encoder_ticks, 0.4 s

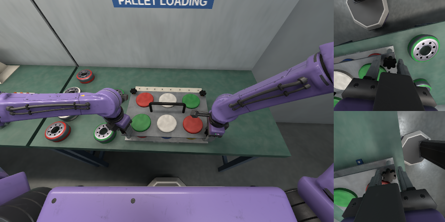R joints 152 13 16 136 -38 -31 155, 351 -189 97, 0 -1 -100, -99 10 0, 48. L joints 118 58 52 133 -64 -84 -111, 366 194 104, -1 0 -100, 42 91 0, 48. Torso joints 803. Base. Head 0 57. Camera 120 0 645, 54 0 -84, 0 -100 0
3778,2193,2226,3594,1618,1695,3807,48,3394,2707,2640,3563,1323,1096,785,48,803,0,0,2048,2048,2699

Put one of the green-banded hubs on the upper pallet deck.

3851,2256,2221,3608,1662,1606,3764,48,3456,2743,2642,3574,1392,1044,789,48,803,0,0,2048,2049,2699
